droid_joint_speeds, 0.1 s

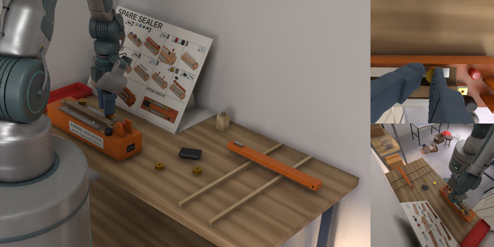R joints -35 41 112 0 27 -136, 443 286 94, 0 0 -100, -15 -99 0, 14. Torso joints 255. Base. Camera -418 -1043 895, 58 67 -47, 77 -64 4

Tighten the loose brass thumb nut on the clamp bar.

[-0.02, 0.02, -0.04, -0.10, 0.07, 1.72, 0.85, 0.000, 0.000, 0.000, 0.00]
